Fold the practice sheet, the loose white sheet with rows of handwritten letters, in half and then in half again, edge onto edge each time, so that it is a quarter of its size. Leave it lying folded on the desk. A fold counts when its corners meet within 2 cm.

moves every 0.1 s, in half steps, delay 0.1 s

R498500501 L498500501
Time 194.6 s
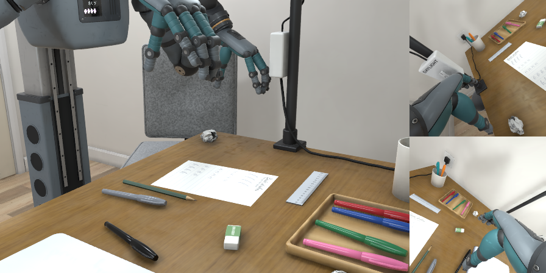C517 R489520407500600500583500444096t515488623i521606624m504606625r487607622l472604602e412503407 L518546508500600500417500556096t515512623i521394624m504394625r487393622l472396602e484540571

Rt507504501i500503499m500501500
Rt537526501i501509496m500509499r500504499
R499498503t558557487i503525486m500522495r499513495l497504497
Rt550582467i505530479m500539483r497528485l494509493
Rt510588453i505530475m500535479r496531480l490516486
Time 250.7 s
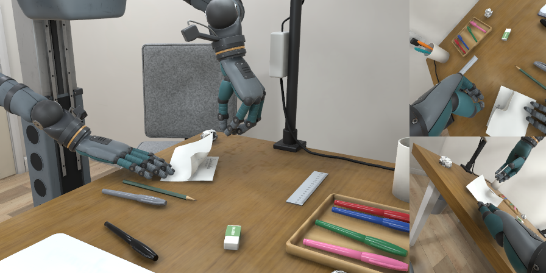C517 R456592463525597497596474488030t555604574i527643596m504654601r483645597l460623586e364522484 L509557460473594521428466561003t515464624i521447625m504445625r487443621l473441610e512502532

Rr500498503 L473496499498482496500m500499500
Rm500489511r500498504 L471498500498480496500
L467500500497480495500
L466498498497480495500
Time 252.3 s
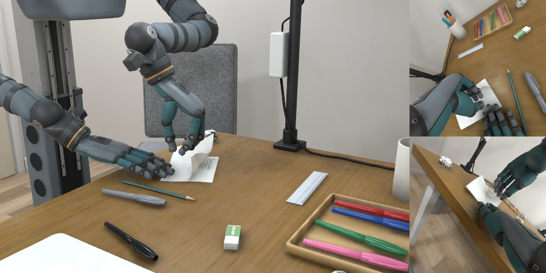C517 R456592463526597497596474488030t555604574i527643596m505653602r483645597l460623586e364522484 L484567456482598503403482515005t515463624i521444625m504443625r487443621l473441610e496515520

L496512502
hold
hold
hold
hold
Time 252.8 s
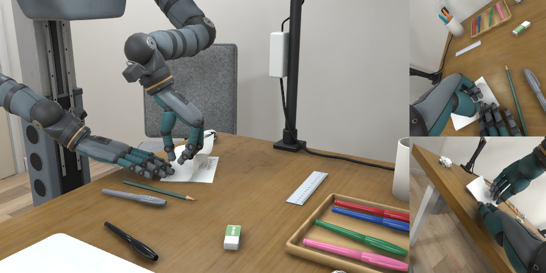C517 R456592463526597497596474488029t555604574i527643596m505653602r483645597l460623586e364522484 L484571456482598503403482515005t515463624i521444625m504443625r487443621l473441610e495516521

hold
L500498500
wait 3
L503500501
L507502501499502498500
L512502501
L510502502498500496500
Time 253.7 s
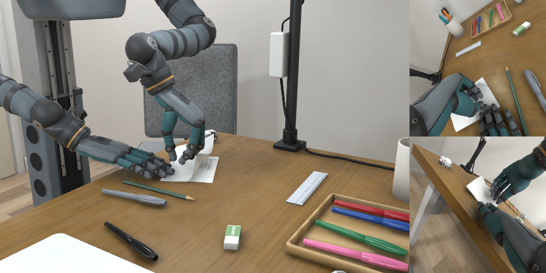C517 R456592463526597497596474488030t555604574i527643596m505653602r483645597l460623586e364522484 L485571456483598502403483515005t515463624i521444625m504443625r487443621l473441610e495516521

L510504502
L510504502501500497500
L510504502501500497500
L510504502498500496500
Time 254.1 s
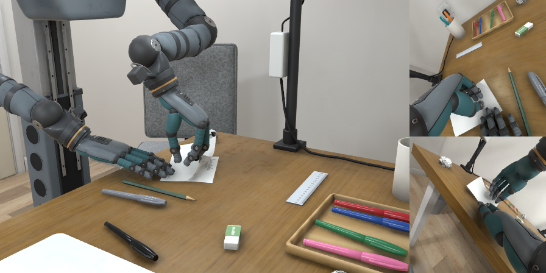C517 R456592463526597497596474488029t555604574i527643596m504653602r483645597l460623586e364522484 L487572456485599502402485516005t515463624i521444625m504443625r487443621l473441610e496516521

L510504502498500496500
L508504503500500496500
L507506501500500496500
Rm499487513 L507506501498500496500
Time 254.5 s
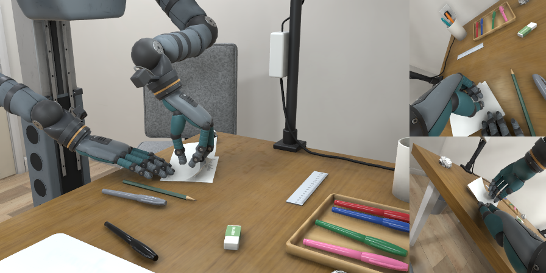C517 R456592463526597497596474488029t555604574i527643596m504653602r483645597l460623586e364522484 L490573456488599502402487516005t515463624i521444625m504443625r487443621l473441610e496516522

L507506501498500496500
L508506503500500496500
L507506501500500496500
Rm499488512 L506506499497500495500
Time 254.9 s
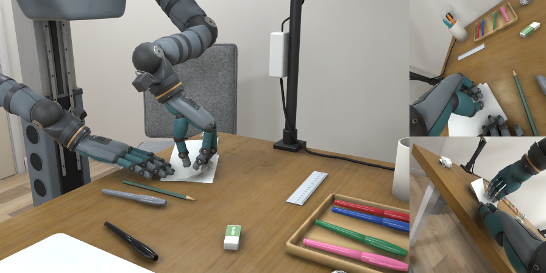C517 R456592463526597497596474488029t555604574i527643596m504653602r483645597l460623586e364522484 L491574456490600501402490516005t515463624i521444625m504443625r487443621l473441610e496516522

L507506501497500495500
L508506503499500494500
Rm499489511 L508508503498500492500
L505508502498500492500
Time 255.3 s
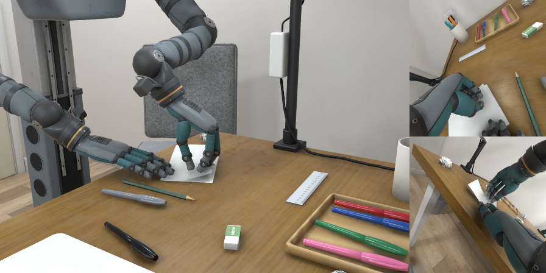C517 R456592463526597497596474488030t555604574i527643596m504653602r483645598l460623586e364522484 L493575456494600501401494516004t515463624i521444625m504444625r487443621l473441610e496516522

L507506501499500494500
Rm500489510 L507506501499500494500
R495510503 L507506501499500494500
Rm500489511 L509506500499500494500m500499501
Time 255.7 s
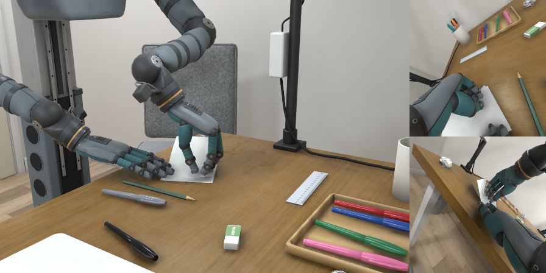C517 R456592463526597497596474488030t555604574i527643596m504654602r483645598l460623586e364522484 L495577456500600500401500516004t515463624i521444625m504444624r487443621l473441610e495517522

Rm500488512 L505504502
L502502504499500498500r500498501e504496498
L502504504r500497501
hold
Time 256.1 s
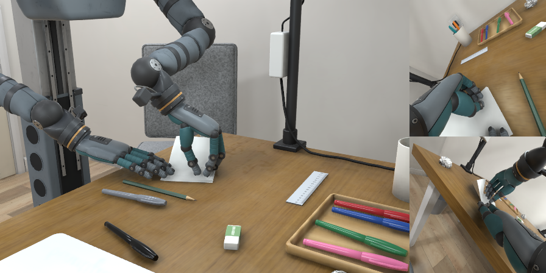C517 R456592463526597497596474488030t555604574i527643596m504654602r483645598l460623586e364522485 L496578456503600499401503516005t515463624i521444625m504443625r488445621l473441610e495516521

R501500502500500500500 L501500502r500497501
Lt500499500
R496504502l500500499 Lr500498501
hold
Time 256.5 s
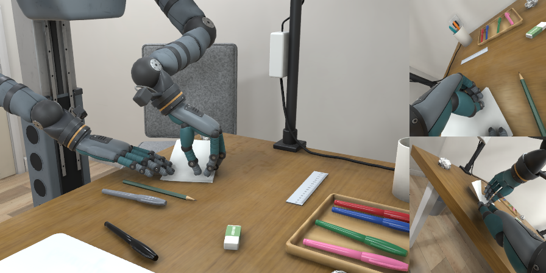C517 R457591463527596496595472488028t555604574i527643596m504650606r483645598l460623586e364522484 L496578456503600499401503516005t515463624i521444625m504443625r488443621l473441610e495516521

hold
Rm499492507 Lr499498501
L499500503
Rm499493506
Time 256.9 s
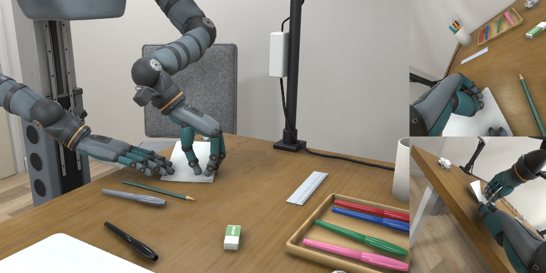C517 R457591463527596496595472488028t555604574i527643596m504650606r483645598l460622585e364522484 L496578456503600499401503516004t515463624i521444625m504443625r488443622l473441610e495516521

Rm499495505
Rm500495504
Rm500496504
Rm500496504 L500500504
Rm500496504 L502500510
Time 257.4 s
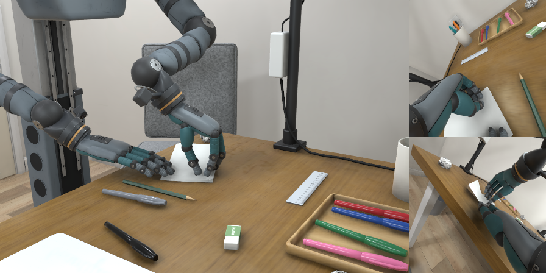C517 R456591463527596496596473488028t555604574i527643596m504651604r483645598l460623585e364522484 L496578456503600499401503516004t515463624i521444625m504443625r487443622l473441610e495516521

Rm500496504 L502502514
Rm499497503 L501500515499500498500r500498501
L499500516
Rm499497503 L499500516
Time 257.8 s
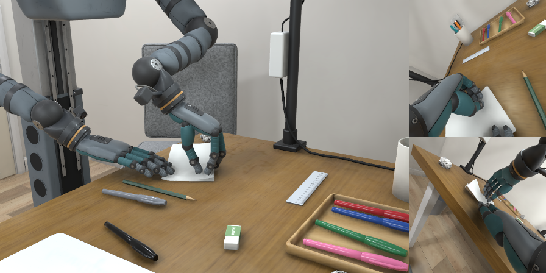C517 R456592463526596497596473488029t555604574i527643596m504652603r483645598l460623585e364522484 L497578458504600499401504516004t515462624i521444625m504443625r487443622l473441610e496517523

Rm499497503 L501500515
Rm499497503 L501502515
Rm499497503 L501502515
Rm499497503 L501500517
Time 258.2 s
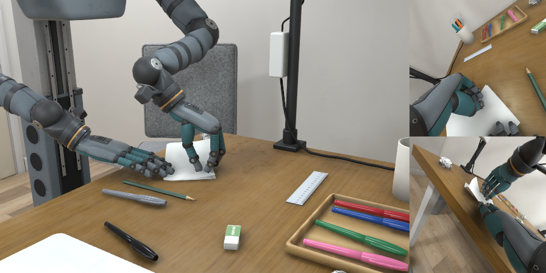C517 R456592463526596497596474488029t555604574i527643596m504653602r483645598l460623585e364522484 L497578461504600499401504516004t516462624i521444625m504443625r487443622l473441610e497517526

L501500517t499501500r500499500
Rm499498503 L501500515r500501499
L501500515t499501500
L501502515
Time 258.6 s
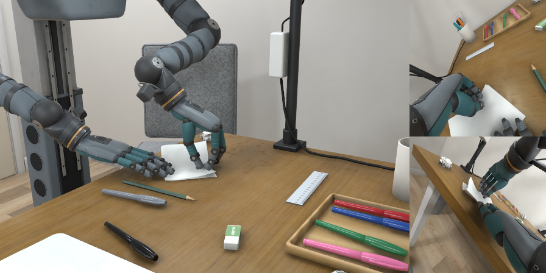C517 R456592463526597497596474488029t555604574i527643596m504653602r483645598l460623585e364522484 L497578464504600499401504516004t515463624i521444625m504444625r487442622l473441610e498517528

L501502515
L501502517t498500500
L501502517
L501502517
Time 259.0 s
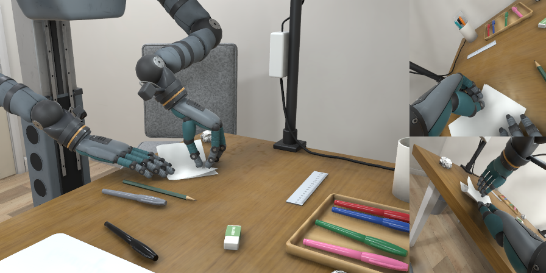C517 R456592463526597497596474488030t555604574i527643596m505654602r483645598l460623585e364522484 L497578467503600499401504516005t516464625i521444625m504444625r487443622l473441610e499517531

L501502517t497499499
L501502517
Rm499496504 L501502517
L501502517t498500500
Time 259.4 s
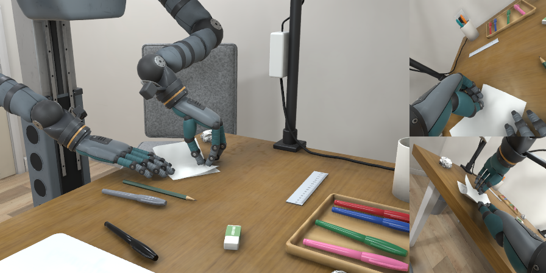C517 R456592463526597497596474488030t555604574i527643596m504654602r483645598l460623585e364522484 L497578470504600499401504516004t515463624i521444625m504444625r487443622l473441610e500518534

L501502515
Rm499497503 L501502515
L501502517
L501504517t498500501i500499500e507496510
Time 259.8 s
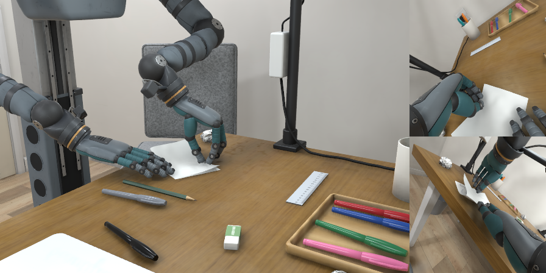C517 R456592463526596497596474488029t555604574i527643596m505653602r483645598l460623585e364522484 L498578473504600499401504516004t515462624i521444625m504444625r487443622l473441610e500518536

L501504517
L502502519
L501504517
Lt498502500
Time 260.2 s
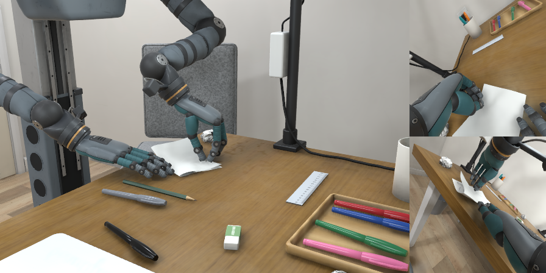C517 R456592463526597497596474488029t555604574i527643596m504653603r483645598l460623585e364522484 L498578476504600499401504516003t514461625i521443625m504444625r487443621l473441610e502517539

L498504505500500500500
Rm499498502 Lt499503500
hold
L498500501t499504501
L498494501t499504501
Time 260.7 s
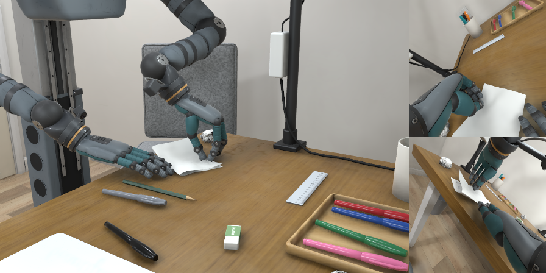C517 R456592463526597497596474488029t555604574i527643596m504652603r483645598l460623585e364522484 L498578477504600499401504516003t514461624i521443625m504444625r487443621l473441610e502517540

L498486501
L500480500t500501500
L500480500t501499500
L500482500t501498500
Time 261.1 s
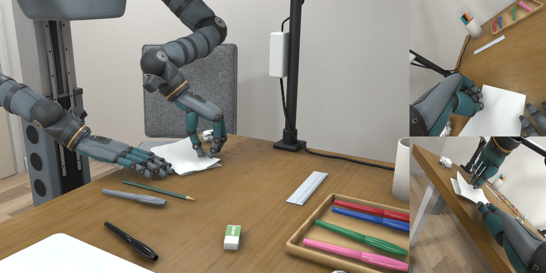C517 R456592463526597497596474488029t555604574i527643596m504652603r483645598l460623585e364522484 L498576477504600499401504516007t514465625i521443625m504444625r487443621l473441610e502516540

Rm499499502 L498482501
L498482501
Rm499499501 L498484501
Rm499500501
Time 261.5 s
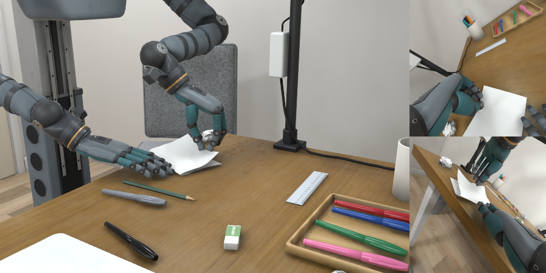C517 R456592463526597497596474488029t555604574i527643596m504653603r483645598l460623585e364522484 L498572477504600499401504516005t514463625i521443625m504444625r487443621l473441610e503515540

L500498500
Rm500499501
Rm501500500
L498494501
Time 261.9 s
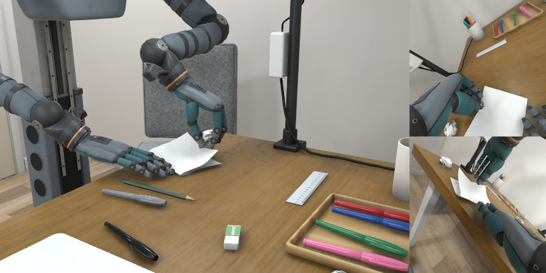C517 R456592463526597497596474488030t555604574i527643596m503653602r483645598l460623585e364522484 L498571477504600499401504516005t514463625i521443625m504444625r487443622l473441610e504515540

Rm500499501 L501478502500506500500e513486500
Rm500499500 L505466502500510500500
L509462505500512500500
Rm500499501 L510464507500514500500
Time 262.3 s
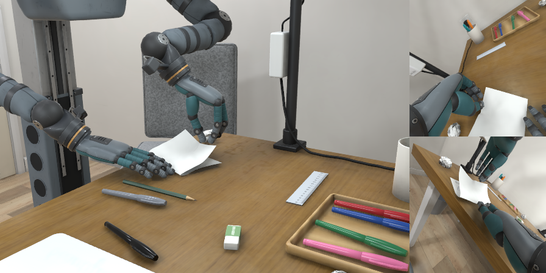C517 R456592463526597497596474488030t555604574i527643596m504654602r483645598l460623585e364522485 L499567477504600499402504519005t514463625i521443625m504444625r487443621l473441610e506513540

Rm500498502 L511468510499518498500
Rm500498503 L515472513499520498500
Rm500499502 L517476517499520498500
Rm500499502 L518478520499522498500
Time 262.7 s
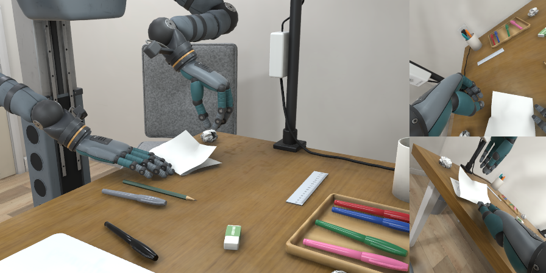C517 R456592463526597497596474488029t555604574i527643596m504653602r483645598l460623585e364522485 L502559479504600498405505532005t514463625i521443625m504444625r487443621l473441610e510508546

Rm500499501 L517482523499524498500
Rm501500500 L516484524499524498500
L514486524499524498500e513464547
L513488523499522498500
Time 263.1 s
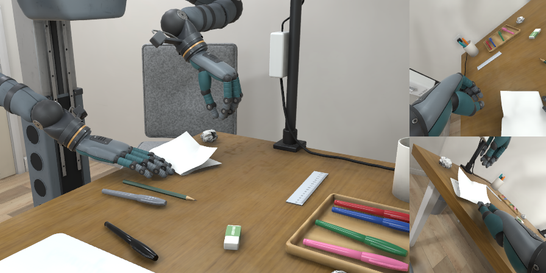C517 R456592463526597497596474488029t555604574i527643596m504653602r483645598l460623585e364522485 L506555483505600497413506548005t514463625i521443625m504444625r487443621l473441610e514501556

L514490520500520500500
L514494520500520500500
L511496519499520498500
L508498518499518498500
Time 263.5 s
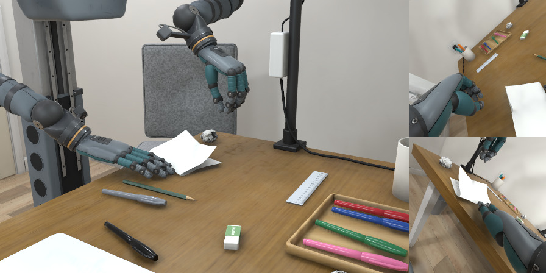C517 R456592463526597497596474488030t555604574i527643596m505654602r483645598l460623585e364522485 L509553488505600495422507562005t514463625i521443625m504444625r487443621l473441610e515495566

Rm499500500 L508498516500516500500
L509498514500514500500
hold
L499498503
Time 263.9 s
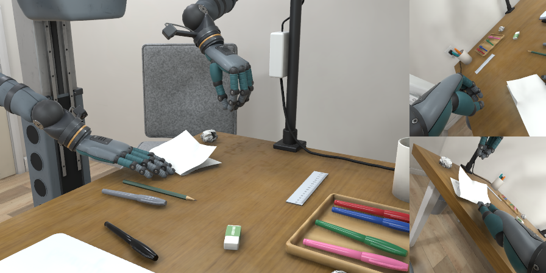C517 R456592463526597497596474488030t555604574i527643596m504654602r483645598l460623585e364522485 L512553491505600495430507571005t515463625i521443625m504444625r487443621l473441610e514490573

Rm500500499
hold
Rm500499500
hold
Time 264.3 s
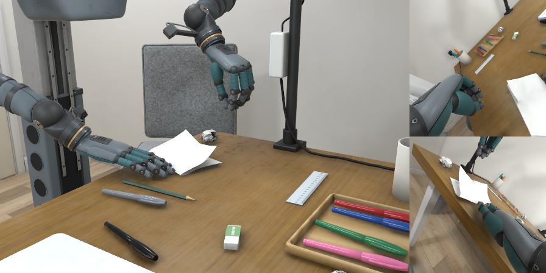C517 R456592463526597497596474488030t555604574i527643596m504654601r483645598l460623585e364522485 L512553492505600495431507572005t514463625i521443625m504444625r487443621l473441610e514490574

L497500499
hold
Rm500500501 L497500499
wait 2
R493482494499496503500 L487500500500502500500
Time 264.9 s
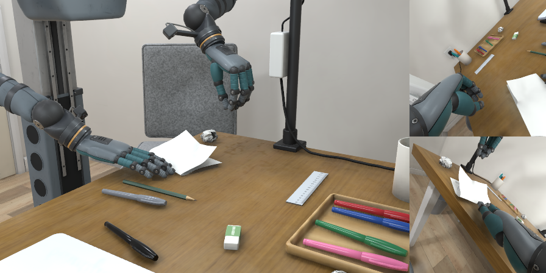C517 R456592463526597497596474488030t555604574i527643596m504654601r483645598l460623585e364522485 L512553492505600495431507572005t514463625i521443625m504444625r487443621l473441610e514490574

R487466491500492504500 L477500498503504501500
R489466492501490506500 L471500496
R494474492502488504500 L471500496504504500500
R498480492501486502500 L469500495505504502500
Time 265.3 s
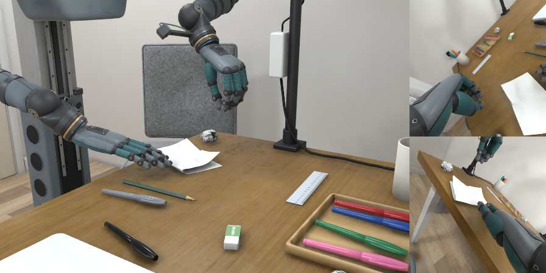C517 R454586462522597498597478494029t555604574i527643596m504653602r483645598l460623585e362521484 L507553491504600496432506573005t515463625i521443625m504444625r487443621l473441610e514491572

R501484493501482502500 L468500493505504502500
R503488492500480500500e499502456 L466502494505504502500
R505492491499478498500 L466502494504504500500
R507494492501476497500 L468504493503504501500
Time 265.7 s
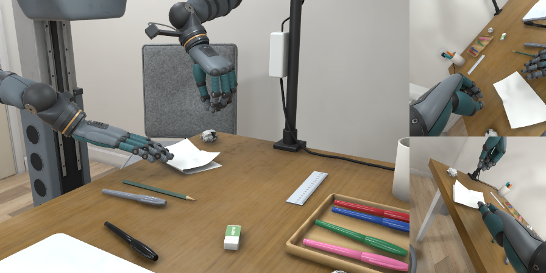C517 R455583460521598501598479506029t555604574i527643596m504653602r483645598l460623585e361521476 L501553490503600499434502575005t514463625i521443625m504444625r487443621l473441610e515494568

R506496495501476497500 L467506491505506502500
R506498493500476496500 L467504491505506502500e504508467
R507500490502474495500 L467504491505504502500
R507502490501474497500 L466504489505504502500
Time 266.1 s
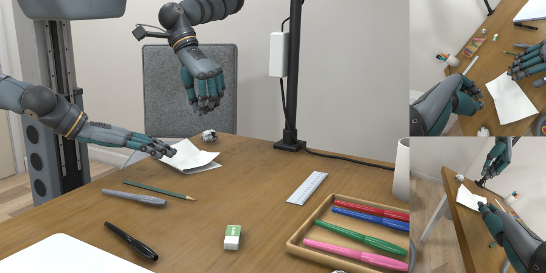C517 R457582459523597505594476523029t555604574i527643596m504653602r483645598l460623585e362521462 L494554488502600503437499578005t514463625i521443625m504444625r487443621l473441610e515497562

R507502492501476497500 L468506488505504502500
R509504491502478499500 L468508488504504500500
R509506491500480500500 L471508489504504500500
R506508495500482500500 L471510489505504502500
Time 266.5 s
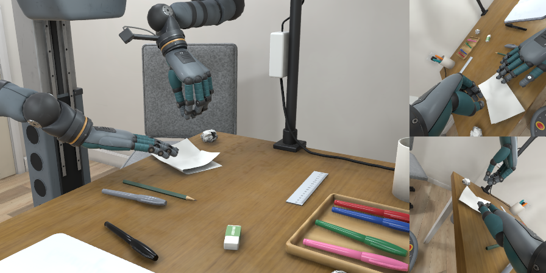C517 R459583457523597511588474540029t555604574i527643596m504653602r483645598l460623585e366521449 L487556486501600507439496579005t514463625i521443625m504444625r487443621l473441610e515500554

R505510496500486500500 L472514491505504502500
R504518494500488500500 L473516490504504500500
R504524494500490500500 L474516488503504501500
R503522496 L475518490504504503500
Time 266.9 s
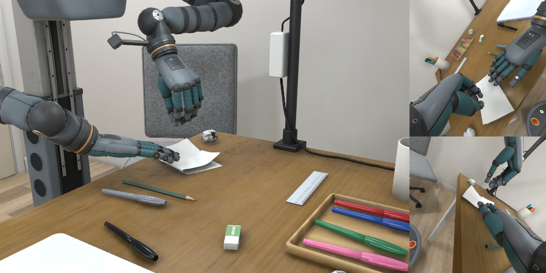C517 R460586455522597513583475550029t555604574i527643596m504653602r483645598l460623585e371522445 L482559483501599510442492581005t515463625i521443625m504444625r487443621l473441610e513504548

R501518502500498500500 L478518491505502502500
R499516503 L481516491504502500500
R497514504 L480516490503502501500
R499512503 L481516489503502501500
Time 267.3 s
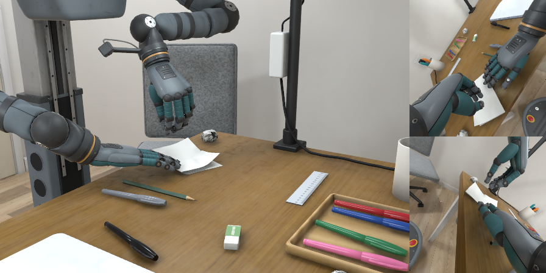C517 R460590455521597514581475553029t555604574i527643596m504653602r483645598l460623585e373523445 L477562481500599514444488582005t515463625i521443625m504444625r487443621l473441610e510508542

R499510503 L487512491503502501500e494502478
L491506495
hold
hold
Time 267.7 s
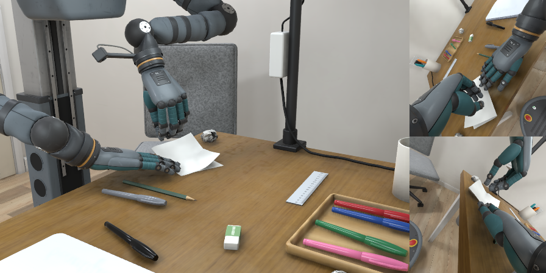C517 R460592455522597514581474552030t555604574i527643596m504655600r483645598l460623585e374524446 L474565478499599516445486582005t515463625i521443625m504444625r487443621l473441610e509509538

Rm501498502
hold
Rm501498503
L501500502
Rm500497504 L502500504
L502500504
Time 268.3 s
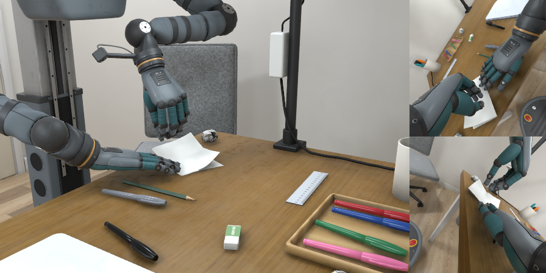C517 R460592455522597514581474552030t555604574i527643596m505655601r483645598l460623585e374524446 L474565478499599516445486582005t515463625i521443625m504444625r487443621l473441610e509509538

hold
Rm500496503
hold
Rm500496504
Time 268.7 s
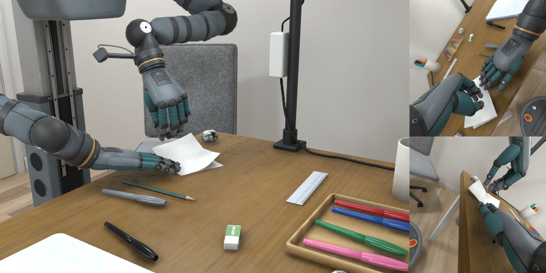C517 R460592455522597514581474552030t555604574i527643596m504654601r483645598l460623585e374524446 L474565479499599516445486582005t515463625i521443625m504444625r487443621l473441610e509509539

R500504500
R500508500
R498508501m500496505
R498508501m500495506
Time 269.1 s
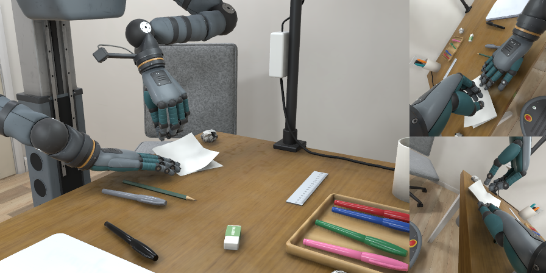C517 R460593455522596514581473552030t555604574i527643596m505655600r483645597l460623585e374524446 L474565479499599516445487582005t515463625i521443625m504444625r487443621l473441610e509509539

hold
R499508503i500500501m500494507
R499510503m500493507
Ri500499501m500493508r499499501
